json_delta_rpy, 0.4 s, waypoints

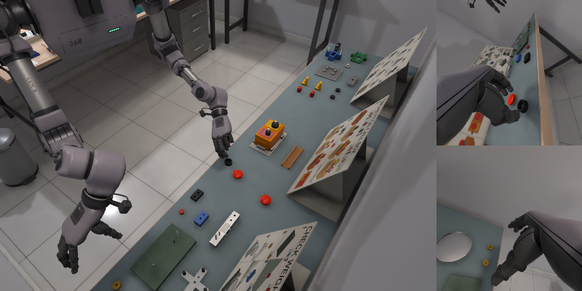R 562 -289 1039, 11 -1 -99, 5 -100 2, 96, tips 15 -12 123, 26 105 124, 5 106 125, -16 106 122, -40 102 103. L 380 258 855, 48 4 -87, -62 72 -31, 42, tips 15 -18 124, 23 -75 125, 5 -75 126, -11 -40 66, -27 -38 59. Base. Camera 988 -228 1720, -55 41 -73, 62 79 -2

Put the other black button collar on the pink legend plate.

{"right": {"position": {"x": 0.4, "y": 0.2, "z": 0.2}}, "left": {"position": {"x": 18.2, "y": 0.2, "z": -18.8}, "rotation": {"roll": -2.1, "pitch": 26.6, "yaw": -0.2}, "thumb": {"thumb_x": -0.2, "thumb_y": -0.1, "thumb_z": 0.0}, "index": {"index_x": -0.1, "index_y": 0.0, "index_z": 0.0}, "middle": {"middle_x": 0.0, "middle_y": -0.2, "middle_z": 0.1}, "ring": {"ring_x": -0.2, "ring_y": -0.5, "ring_z": -0.4}, "little": {"little_x": -0.1, "little_y": -0.1, "little_z": 0.0}}}
